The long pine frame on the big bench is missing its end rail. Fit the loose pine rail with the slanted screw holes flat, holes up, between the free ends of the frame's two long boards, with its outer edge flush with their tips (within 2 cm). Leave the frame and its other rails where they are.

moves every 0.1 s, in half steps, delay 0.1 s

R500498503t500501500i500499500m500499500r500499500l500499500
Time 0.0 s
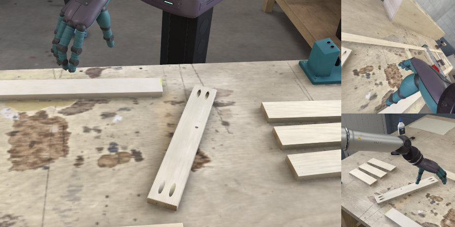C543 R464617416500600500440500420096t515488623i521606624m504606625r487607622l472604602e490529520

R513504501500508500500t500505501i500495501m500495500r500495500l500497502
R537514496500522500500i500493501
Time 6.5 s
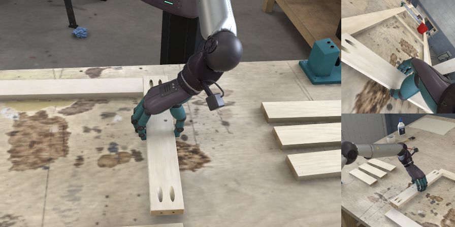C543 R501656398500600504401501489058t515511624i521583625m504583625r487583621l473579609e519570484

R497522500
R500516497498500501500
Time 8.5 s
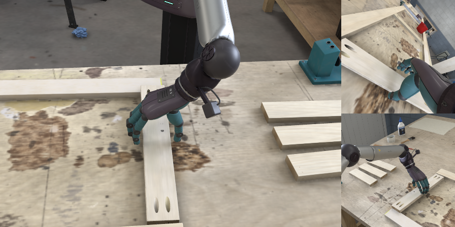C543 R500658397499600505400499491079t515501625i521593625m504596625r487593621l472593608e519574483

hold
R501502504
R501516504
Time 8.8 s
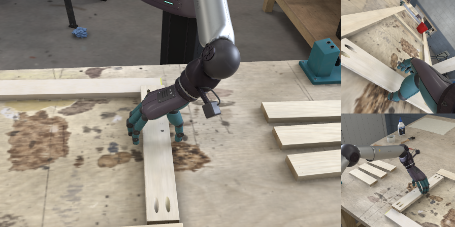C543 R500658397499600505400499491080t515499625i521594625m504595626r487594621l472596607e519574483

R500530503i500499500r500499500l500498501
R500530503t500509501i500495501m500498500
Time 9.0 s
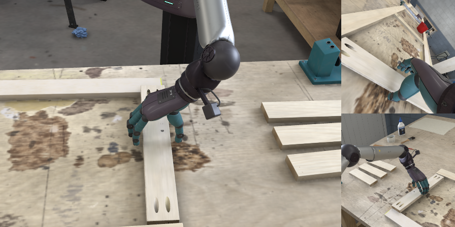C543 R500660397499600505400499491080t515499625i521594625m504595626r487594621l472596607e519574483

R500520503t500501500i500499500m500500499
R500510503t501511501i500494501m500497500
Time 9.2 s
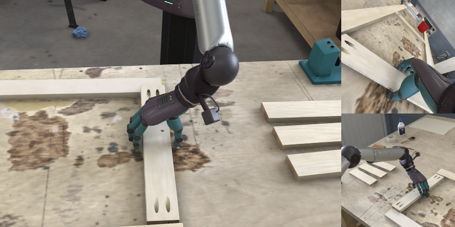C543 R500663397499600505400499491074t515503625i521591626m504594625r487594621l472594608e519576482

Rt500498500i500501500m500499500
Rt500508500i500496500m500496500
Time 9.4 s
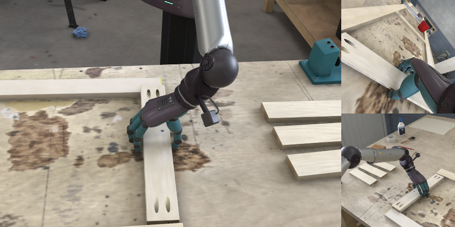C543 R500664397499600505400499491069t515507626i521589626m504593625r487594621l472594608e520577482

Rt500500499i500497499m500493500r500492500l501494502
Rt500505499i500491499m500488500r500487500l501489502
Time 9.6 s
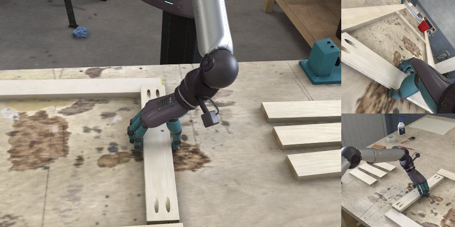C543 R500664397499600505400499491066t515508625i521588626m504591625r487593621l472593608e520577482

Rt500494499i500490500m500488500r500487500l500489501
Rt500499500i500499500m500496500r500494500l500495500
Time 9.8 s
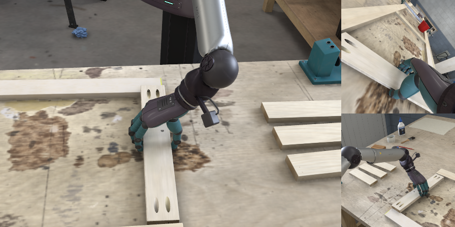C543 R500664397499600505400499491061t515508625i521584625m504584625r487584621l473584610e520577482

Rt501517499i500496500m500501500r500500501
Rt502534496i499489499m500500499r500499500
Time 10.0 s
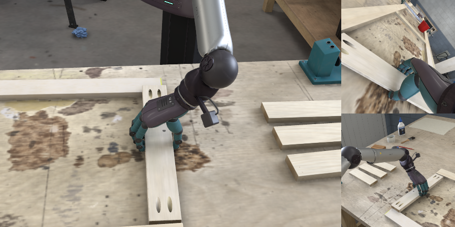C543 R500664397499600505400499491062t515505625i521582626m504581625r487581621l473582610e520577482

R498494504t502536494i499484498m500493498r500495499
R498488504t501531494i499481497m500489497
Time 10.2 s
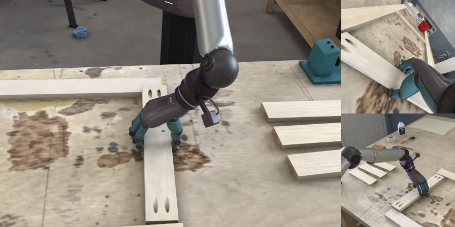C543 R501664397499600505400499491058t516510625i521583626m504584625r487583622l473582610e520577482

R500482503t501533493i500478497m501486498r501493499l500496500
R502480499499496498500m501487498
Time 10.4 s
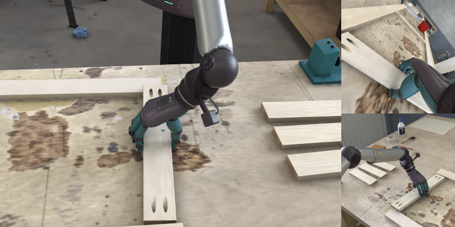C543 R500663397499600505400499491058t516510625i520583625m503583625r487582621l473582610e520577482

R503486498499494498500t500534492r501493500
R503490493499494498500t500536493m500489498l500501500
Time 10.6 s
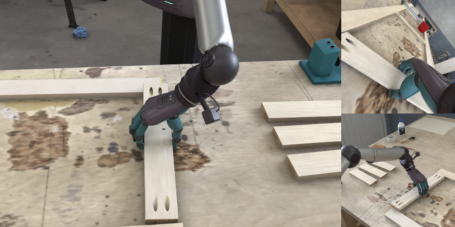C543 R501662397499600505400500490058t516509625i521582626m504582625r488581621l473579610e519576482

R501494492
hold
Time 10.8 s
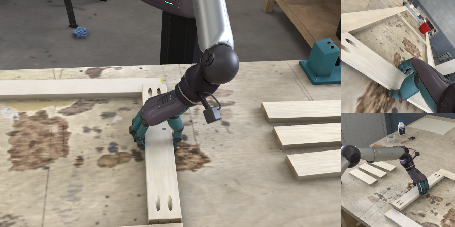C543 R501661396500600504401500488058t516509625i521581626m504581625r488581622l473580610e519576482

hold
hold
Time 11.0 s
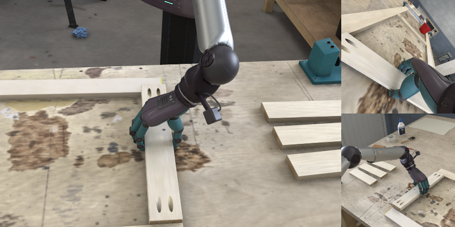C543 R501662396500600504401500488058t516509625i521581626m504581625r487581622l473580610e519576482

R500498500
R497502500
R497504500497498500500
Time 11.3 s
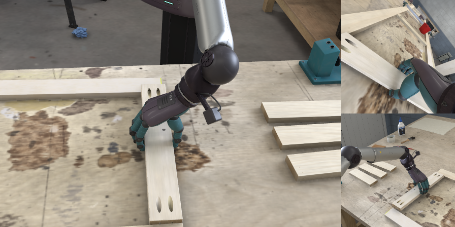C543 R501662396500600504401500488058t516509625i521581626m504581625r487581622l473580610e519577482

R498506501494498499500
R500508503
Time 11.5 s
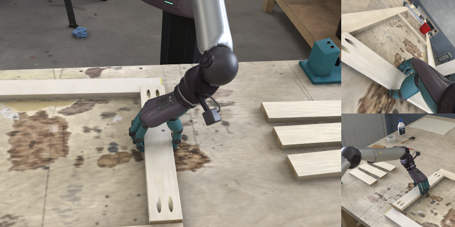C543 R500662395500600504401500488058t515509625i521581626m504581625r487581622l473580610e519577482

R501510504494500499500
R501512504
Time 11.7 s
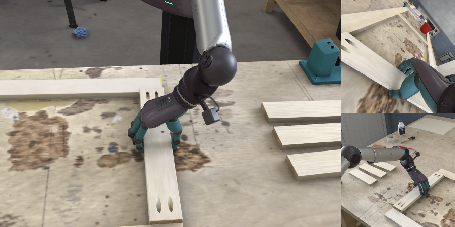C543 R500663396500600502401500488058t515509625i521581626m503581625r487581622l473580610e519576482

R502514506
R501512504
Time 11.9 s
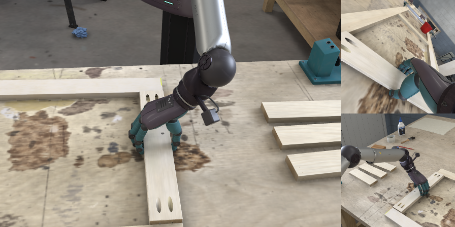C543 R500665396500600501401500488058t515509625i521581626m504581625r487581622l473580610e519576482

R499508506
hold
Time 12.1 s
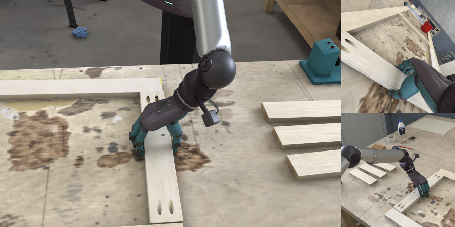C543 R501666396500600501401500488058t515509625i521581626m504581625r488581622l473580610e520576482

hold
Rt500536493i499481497m501490498
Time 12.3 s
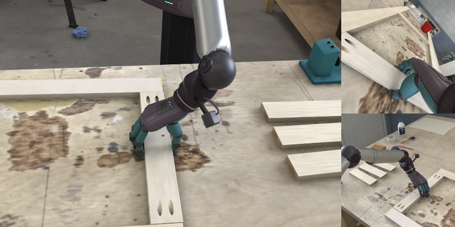C543 R501666396500600501401500488058t515509625i521581626m504581625r488581622l473580610e520576482

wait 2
Rt500519498i500490499m500495499r500497500
R498498504t501500500i501500500m499500500r500499500
Rt500498500i500502500m500502500r500502500l500502500
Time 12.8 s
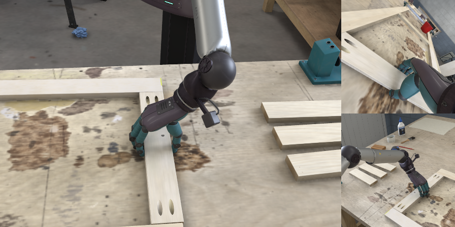C543 R501666396500600501401500488058t515508625i521581626m504582625r488581622l473580610e520576482

Rt500497500i500505500m500505500r500505500l500503500
Rt499493500i500511500m500511500r500511500l500508500
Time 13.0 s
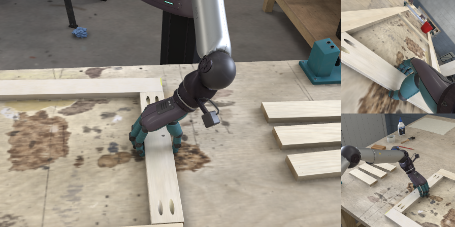C543 R500666396500600501401500488061t516506625i522582626m504582625r488582622l473581610e520576482

Rt499493500i500512500m500510500l500509499
Rt500497500m500508500
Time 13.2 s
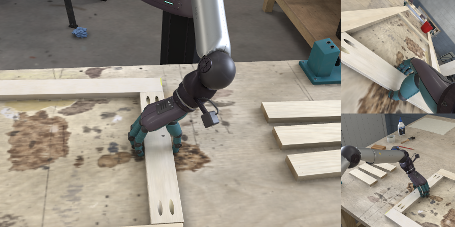C543 R500666396500600501401500488069t515503625i521587626m504587625r488587622l473586610e520576482

R502494503t500495500i499507500m500511500r500507500l500509496
R501472504t500489499i499509500m500519499r500512500l499513494
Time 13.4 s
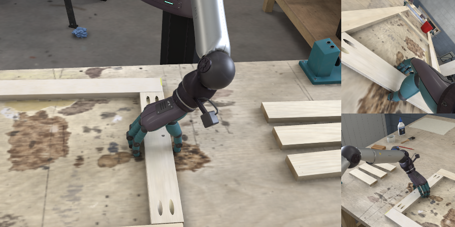C543 R500666396500600501401500488080t515499625i521594626m504593625r488592622l473591609e520576482

R500444507
R500406514i500506499m500505500r500508499l499508496
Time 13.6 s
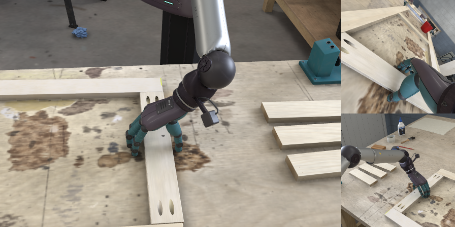C543 R500665396500600501401500488093t515494624i521600626m504603625r487599622l473596606e520576482

R500384524m500497501
R501376536
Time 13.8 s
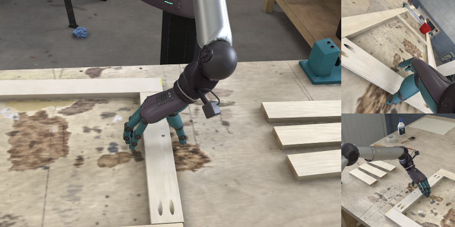C543 R500658397500600501401500488096t515489623i521604625m504610625r487605622l472603603e519571484

R501386546m500498500
R502410545
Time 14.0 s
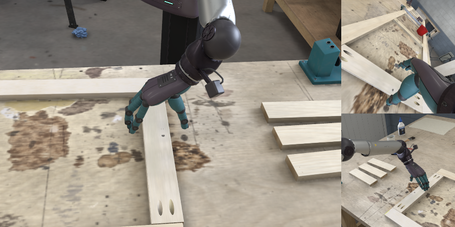C543 R501648399500600501401500488096t515488623i521604625m504607626r487607621l472604602e519563488

R501434539
R501464526500500500500
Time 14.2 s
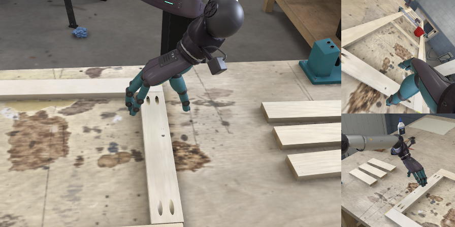C543 R501639403500600500401500488096t515488623i521604625m504606625r487607621l472604602e519556492

hold
hold
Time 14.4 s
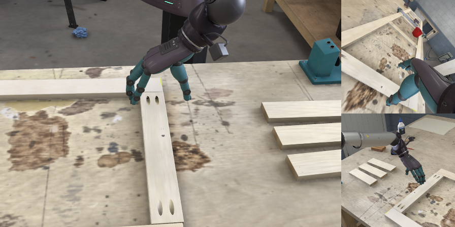C543 R501635406500600501401500488096t515488623i521604625m504606625r487607621l472604602e519552495

hold
hold
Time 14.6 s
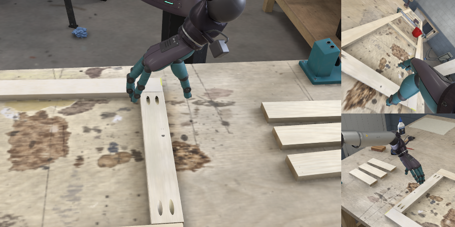C543 R501634406500600500401500488096t515488623i521604625m504606625r487607621l472604602e519552495

hold
hold
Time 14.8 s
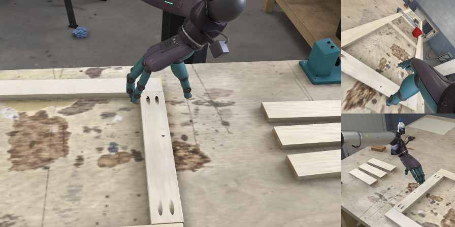C543 R501634406500600501401500488096t515488623i521604625m504606625r487607621l472604602e519552495

hold
hold
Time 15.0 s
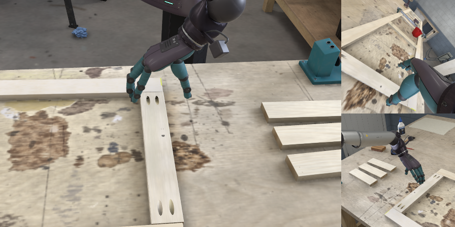C543 R501634406500600501401500488096t515488623i521604625m504606625r487607621l472604602e519552495

hold
hold
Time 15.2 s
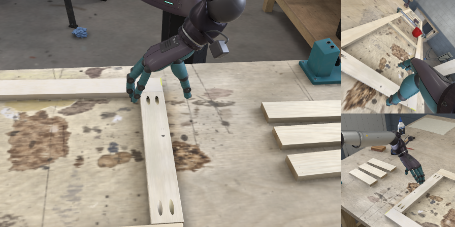C543 R501634406500600501401500488096t515488623i521604625m504606625r487607621l472604602e519552495

done
